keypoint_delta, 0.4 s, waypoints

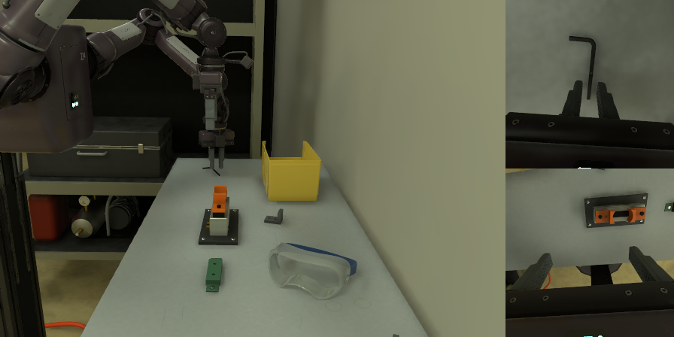R -98 205 1059, 0 100 0, 3 0 -100, 110. L -115 430 1411, 0 100 0, 93 0 38, 20. Base. Camera 460, 1 30 95, 100 -2 0

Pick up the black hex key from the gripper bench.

R500500500499500500499500500 L500510498502500500502501500
